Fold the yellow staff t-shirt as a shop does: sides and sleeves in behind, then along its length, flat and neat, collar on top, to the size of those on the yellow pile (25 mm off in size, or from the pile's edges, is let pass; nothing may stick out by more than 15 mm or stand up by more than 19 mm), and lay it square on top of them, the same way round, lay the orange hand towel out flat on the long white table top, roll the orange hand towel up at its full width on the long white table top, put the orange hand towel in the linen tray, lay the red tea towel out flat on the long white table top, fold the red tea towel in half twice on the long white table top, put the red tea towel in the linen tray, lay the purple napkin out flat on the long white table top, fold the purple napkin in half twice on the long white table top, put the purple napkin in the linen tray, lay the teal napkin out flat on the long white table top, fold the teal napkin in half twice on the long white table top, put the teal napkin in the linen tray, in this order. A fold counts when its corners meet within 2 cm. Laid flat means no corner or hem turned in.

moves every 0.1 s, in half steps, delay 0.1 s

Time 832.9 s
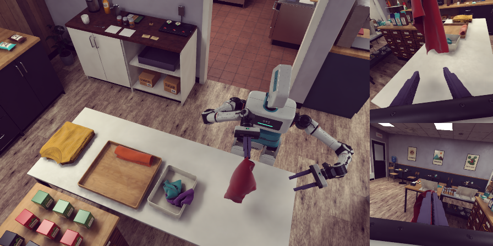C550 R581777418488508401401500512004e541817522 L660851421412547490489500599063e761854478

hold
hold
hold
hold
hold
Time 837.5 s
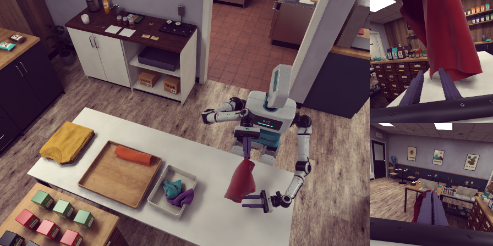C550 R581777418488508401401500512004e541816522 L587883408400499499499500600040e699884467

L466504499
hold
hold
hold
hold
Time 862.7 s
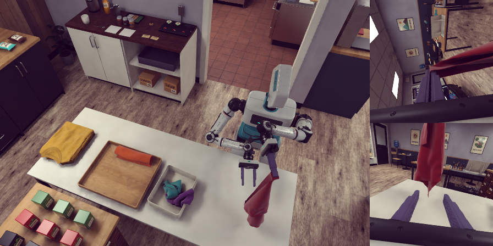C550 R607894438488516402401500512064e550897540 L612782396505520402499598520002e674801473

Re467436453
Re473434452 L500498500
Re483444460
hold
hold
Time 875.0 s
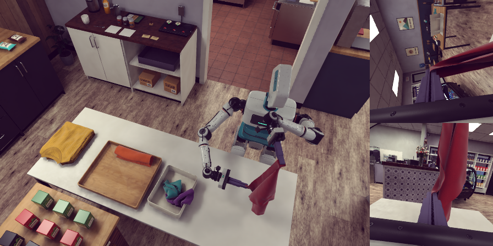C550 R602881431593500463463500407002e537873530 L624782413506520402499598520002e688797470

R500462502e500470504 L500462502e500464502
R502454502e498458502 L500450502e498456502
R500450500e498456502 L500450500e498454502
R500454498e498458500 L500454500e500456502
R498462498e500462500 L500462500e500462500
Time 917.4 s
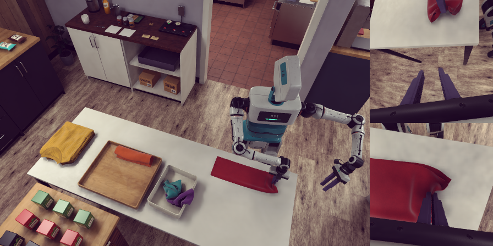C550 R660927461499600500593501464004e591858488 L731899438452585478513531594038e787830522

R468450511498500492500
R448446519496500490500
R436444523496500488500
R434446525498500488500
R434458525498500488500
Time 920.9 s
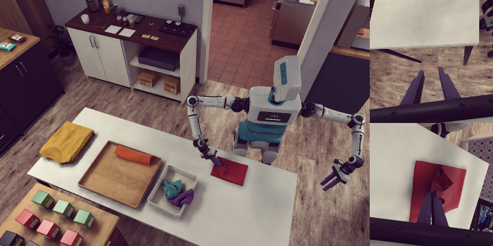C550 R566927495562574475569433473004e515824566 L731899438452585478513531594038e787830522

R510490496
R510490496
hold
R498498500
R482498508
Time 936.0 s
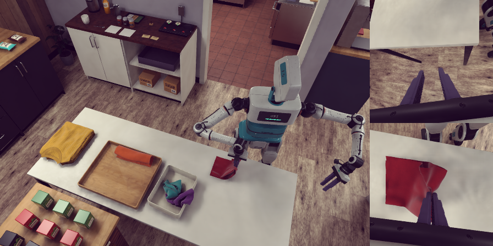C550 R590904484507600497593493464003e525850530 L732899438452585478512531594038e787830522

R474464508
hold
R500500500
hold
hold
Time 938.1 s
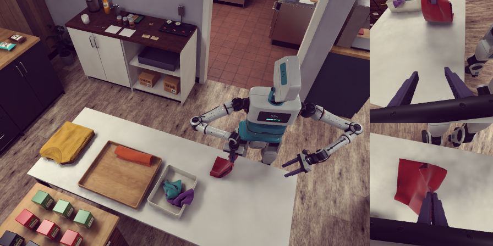C550 R586898486509600497593491464003e522847533 L670899471430571498506509599072e779839507

L417504545508502510504
L417504545508502510500
L423502543508500510500
L452502529506500508500
hold
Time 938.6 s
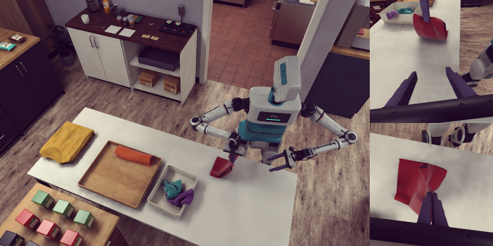C550 R586898486509600497593491464003e522847533 L648900483424565504506501600076e770847498

L500500500
hold
R496496500
R476478508500500498500
R454458517500500496500
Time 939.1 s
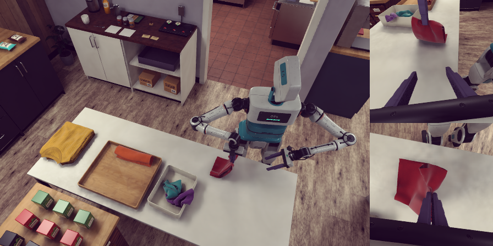C550 R585897486509600497593491464003e521845535 L647900484423564504506500600076e770847498

R444448521498502494500
R442446521e475436572
R442448521500500496500e483438570
R446450517500502496500
R460452501496512494500
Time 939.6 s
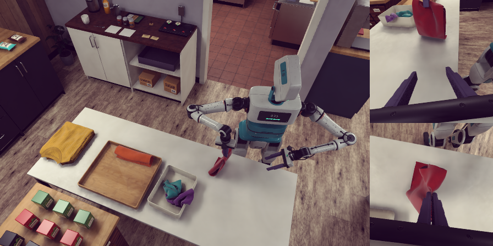C550 R570883492513599495592486463003e515829555 L647900484423564504506500600076e770846498

R474452484492524494500
R482454476492530494500
R484454474492532492500
R482456476492530492500
R482460478492528494500
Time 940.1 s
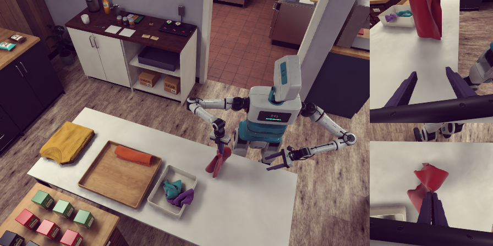C550 R563870488517597485580477444003e515824561 L647900484423564504506500600076e770846498

R490474486494518496500
hold
hold
hold
hold
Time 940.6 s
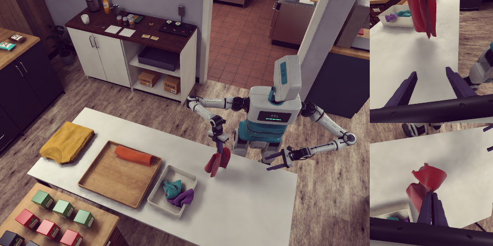C550 R561865485517596479573473437003e515823562 L647900484423564504506500600076e770846498

hold
hold
hold
hold
hold
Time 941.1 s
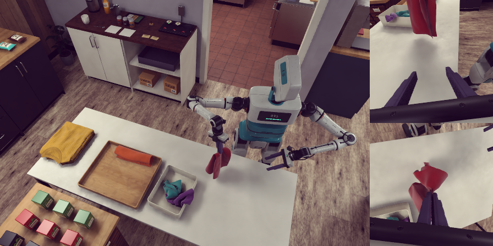C550 R561866485517596480573474437003e515823562 L647900484423564504506500600076e770846498

hold
hold
hold
hold
hold
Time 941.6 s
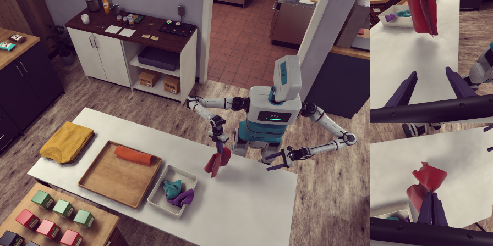C550 R561866485517596480573474437003e515823562 L647900484423564504506500600076e770846498

hold
hold
hold
hold
hold
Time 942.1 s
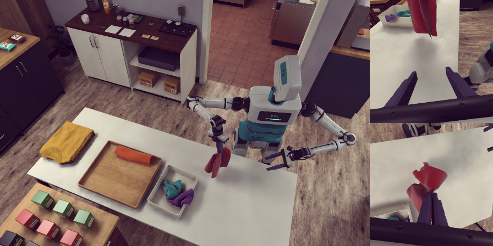C550 R561866485517596480573474437003e515823562 L647900484423564504506500600076e770846498

hold
hold
hold
hold
hold
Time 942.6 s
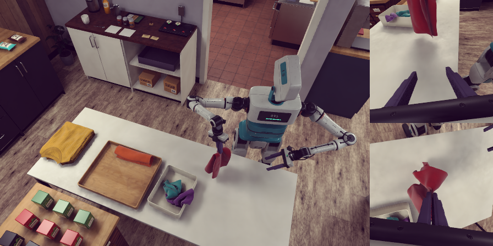C550 R561866485517596480573474437003e515823562 L647900484423564504506500600076e770846498

hold
hold
hold
hold
hold
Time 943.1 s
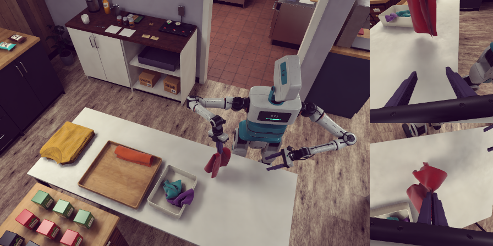C550 R561866485517596480573474437003e515823562 L647900484423564504506500600076e770846498

hold
hold
hold
hold
hold
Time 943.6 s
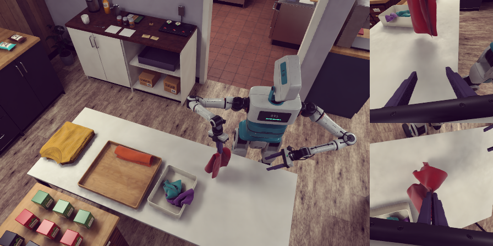C550 R561866485517596480573474437003e515823562 L647900484423564504506500600076e770846498

hold
hold
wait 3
B500500497
B500500492
B499500486
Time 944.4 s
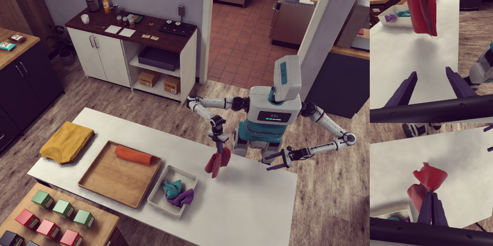C550 R560866486517596479572474436003e515823563 L647900484423564505507500600076e770846497

B499500480
B499500474
B499500469
R498500502 B499500463
L498500500 B498500458
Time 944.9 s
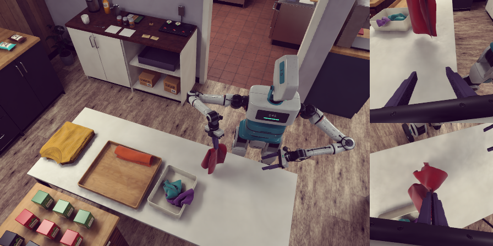C550 R552866497515596478565474429003e516823579 L638900486424564513518500598076e762846485

B498500453
B498500448
B498500443
B498500439
B497500435
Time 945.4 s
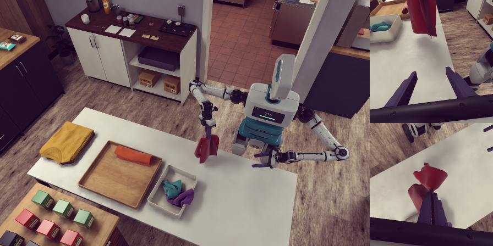C550 R541866521510596475549473417003e522822608 L622900492429564529538500593076e743846466

B497500431
R500500502502502500500 B497501428
B497501425
L500500500 B497500422
B497500420
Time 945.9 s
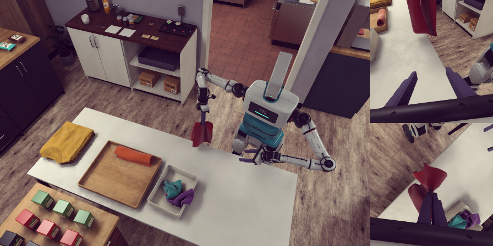C550 R534866556502597474523474406003e540823644 L604900505439564548562500578076e713846447

B497500419
B497500417
B497500416
B497501416
B497501416
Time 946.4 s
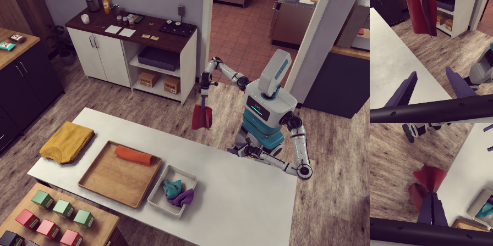C550 R538866596494596474492474404003e572823678 L588900526458564564584500555076e673846436

B497500417
B497500417
B497500418
B497500420
B497500423
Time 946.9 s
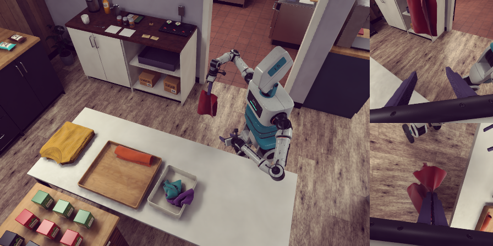C550 R554866632486596478462474411003e612823700 L580900550480564574597500526076e632846438

B497500425
B497500428
B497500431
B497500435
B498500438
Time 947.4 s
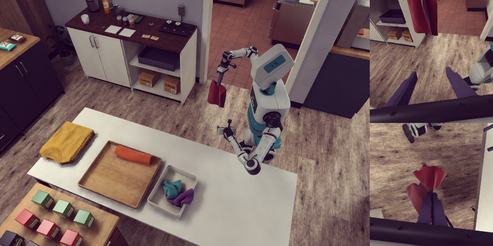C550 R576866658481596482440474425003e650823708 L579900572501564577600500499076e599846450

B498500443
B498501447
B498501452
L500500498 B498500458
R498500500 B499499463
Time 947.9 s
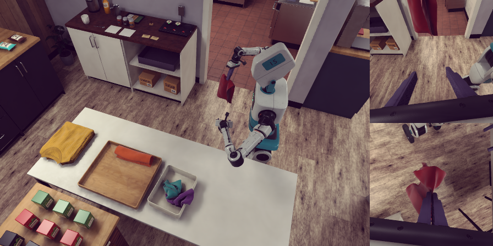C550 R597866672478597486426474438003e679823707 L582900587515564575598500480076e578846464

R498500500 B499500468
B499500474
B499500480
B499500486
R498500500500498500500 B500500491
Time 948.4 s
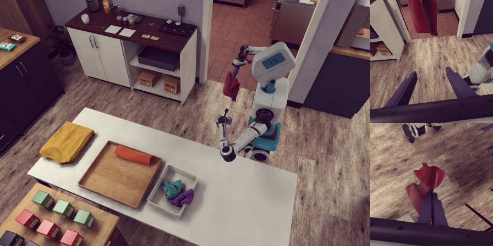C550 R607866678477597488421474445003e691823704 L585900594522564574596500471076e570846472

L500500498
B505500500
B513500501
B522500500
B530500500
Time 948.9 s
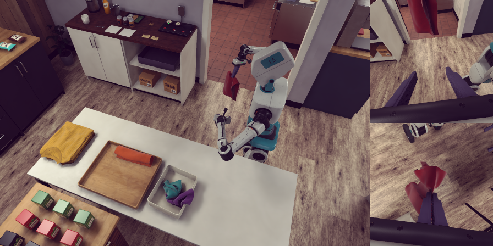C550 R602865680476596488421474444003e687823706 L580900596523564574595501470076e564846474

B537500500
L498500500 B543500500
B549500500
B555500500
B560500500
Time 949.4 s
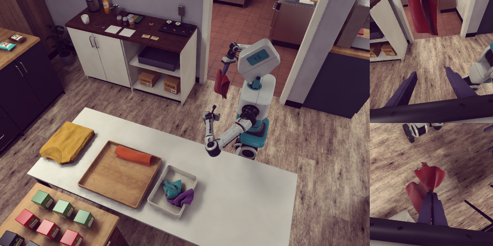C550 R579865689476596488421474444003e663823715 L557900605523564574595501470076e541846482

B564500500
B566500501
B568500501
B570500500
B570500500
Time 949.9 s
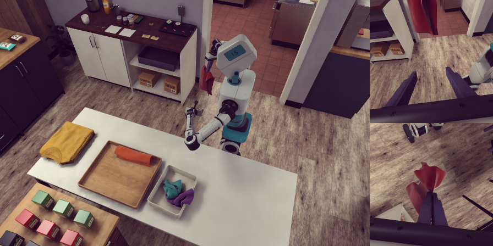C550 R544866701477597488421474444003e628823728 L522900618523564574595501470076e506846495

B569500500
B567500500
B564500500
B560500501
B556500501
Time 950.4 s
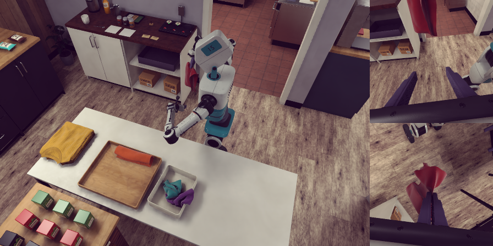C550 R509866714477597488421474444003e594823740 L487900630523564574595500470076e472846507

B551500500
B545500500
B538500500
B531500500
B523500500
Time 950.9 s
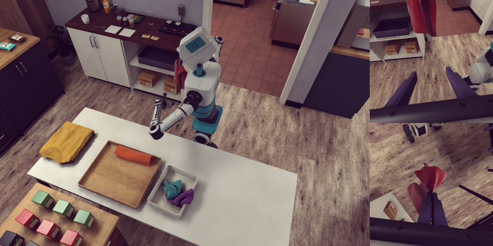C550 R487866722477597488421474444003e572823748 L465900638523564574595500470076e450846515

B515500500
B507500500
B502500502
B500500508
B501500515
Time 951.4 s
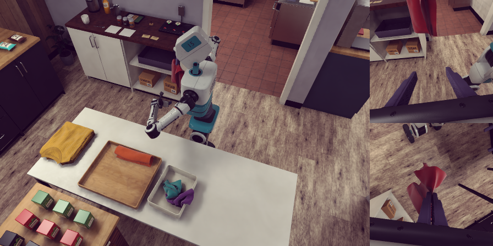C550 R483866723477596488422474443003e567823750 L461900639522564574596500471076e447846516

B502500521
R498500498 B502500528
B502500535
B503500541
B503500546
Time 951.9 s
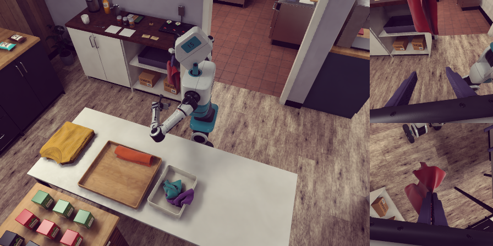C550 R469866715478597485429474435003e549824753 L458900630513564576598501483076e458846506

B503501552
L500500498 B504501557
R500500498500500502500 B504500562
R498500500 B504500567
B504500571
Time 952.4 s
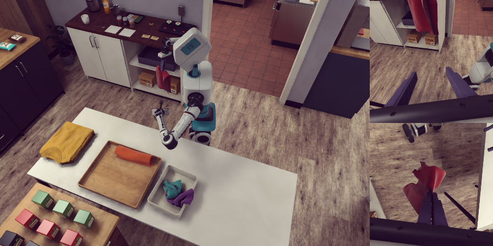C550 R446866698482596481445474420003e516823752 L454900612496564577600501505076e483846491

B505500574
R500500498 B505500576
B505501579
B505501581
B505500582
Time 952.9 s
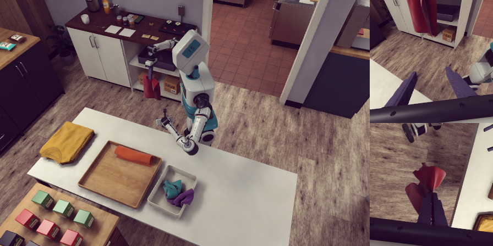C550 R423866667488596476471474408003e474823740 L456900587473564572594501535076e519846481

B505500583
B505500583
B505501583
B505501582
B505500580
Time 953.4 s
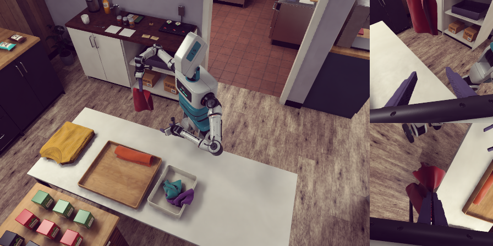C550 R409866628496596474502474404003e435823714 L466900563452564560578501562076e559846482

B505500577
B505500575
B505500572
B504500568
B504501564
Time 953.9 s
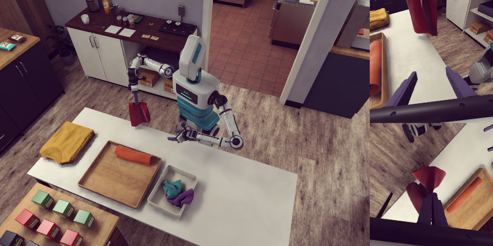C550 R408866592504596474529474408003e408823681 L480900546437564544558500582076e592846494

B504500559
B503500554
B503500549
B503500543
B502500537
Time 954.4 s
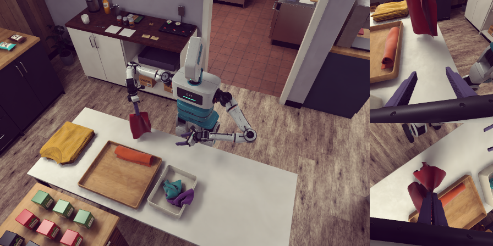C550 R413866567509596475547474415003e396823654 L493900536429564531540501592076e614846507

R498500502 B502500530
B502500524
L498500500 B501500517
B500500510
hold
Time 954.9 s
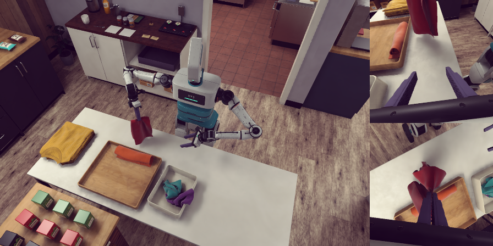C550 R416866557511596476553474420003e392823643 L499900533427564525532500595076e621846514

L500500502
hold
hold
hold
hold
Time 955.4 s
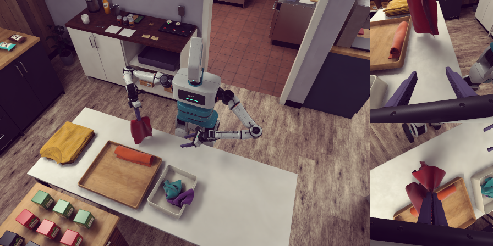C550 R416866557511596476553474420003e392823643 L499900533427564525532500595076e621846514

hold
hold
hold
hold
hold
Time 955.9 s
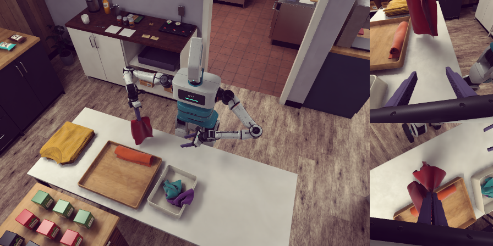C550 R416866557511596476553474420003e392823643 L499900533427564525532500595076e621846514

hold
hold
hold
hold
hold
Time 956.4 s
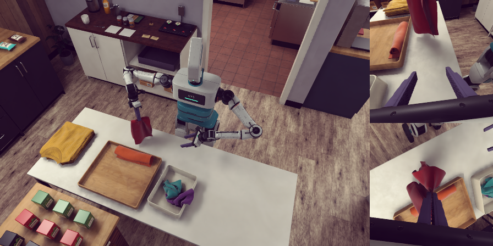C550 R416866557511596476553474420003e392823643 L499900533427564525532500595076e621846514

hold
hold
hold
hold
hold
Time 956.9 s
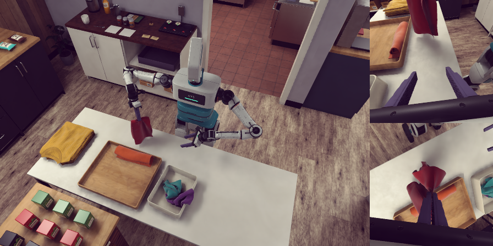C550 R416866557511596476553474420003e392823643 L499900533427564525532500595076e621846514

hold
hold
hold
hold
hold
hold
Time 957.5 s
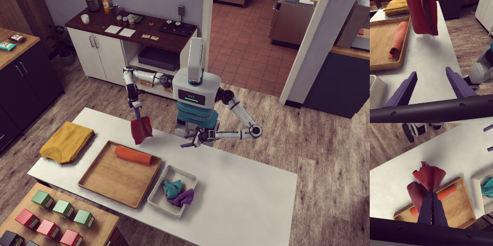C550 R416866557511596476553474420003e392823643 L499900533427564525532500595076e621846514

hold
hold
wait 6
R498500502 B500500501
B500500503
R498500504500502500500 L504500498500498500500 B500500505
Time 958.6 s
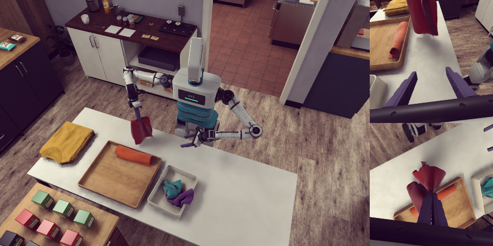C550 R416866557511596476553474420003e392823643 L499900533427564524532500595076e622846515

R498500504 L506500498 B499500507
R498500506 L506500498 B499500510
R496500510500502500500 L504500500500498500500 B499500512
R492500512500504500500 L504500498 B500500513
R490498516500504500500 L506500498500498500500 B500500515
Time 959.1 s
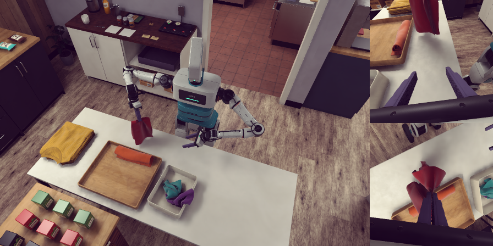C550 R417866556511596476555474420003e392820642 L503900532426564521527500596076e627846520

R490498518500504500500 B499500517
R490500520500506500500 L504500500 B499500518
R488500522500506500500 L504500500500498500500 B499500519
R486500524500506500500 L504500500 B499500521
R484500526500508500500 L504500500 B499500522
